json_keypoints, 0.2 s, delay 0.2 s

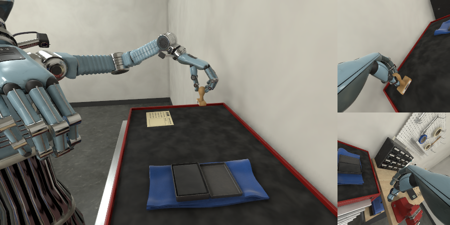R 557 -10 1154, 0 0 -100, 100 1 0, 39, tips 16 62 127, 25 117 127, 7 118 127, -11 118 122, -28 120 107. L 462 606 1078, 0 0 -100, -95 -30 0, 24, tips 16 -69 129, 25 -110 127, 7 -110 127, -11 -104 122, -27 -107 106. Camera 867 -100 1305, -59 71 -39, 77 63 -2
{"right": {"points": [556.9, -10.0, 1273.9, 527.1, -10.3, 1154.0, 586.2, -10.0, 1153.9], "thumb": [16.3, 61.8, 127.0], "index": [24.6, 117.2, 127.2], "middle": [6.5, 117.6, 127.1], "ring": [-11.2, 118.2, 122.4], "little": [-27.8, 120.2, 106.6]}, "left": {"points": [462.7, 605.5, 1198.0, 441.2, 599.0, 1078.1, 483.3, 612.1, 1078.0], "thumb": [16.3, -69.4, 128.7], "index": [24.9, -110.0, 127.4], "middle": [6.7, -109.9, 127.4], "ring": [-11.1, -104.2, 122.2], "little": [-27.2, -106.8, 106.1]}}

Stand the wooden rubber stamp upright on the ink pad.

{"right": {"points": [557.0, -10.4, 1273.9, 527.2, -10.6, 1154.0, 586.3, -10.3, 1153.9], "thumb": [16.6, 61.1, 127.4], "index": [25.1, 117.7, 127.8], "middle": [6.5, 117.7, 127.0], "ring": [-11.2, 118.4, 122.5], "little": [-27.8, 120.4, 106.5]}, "left": {"points": [500.7, 529.1, 1222.2, 487.6, 524.6, 1102.2, 514.8, 533.0, 1102.3], "thumb": [17.5, -84.1, 124.8], "index": [23.7, -99.2, 125.7], "middle": [6.7, -104.0, 125.8], "ring": [-11.1, -104.1, 122.2], "little": [-27.2, -106.7, 106.0]}}
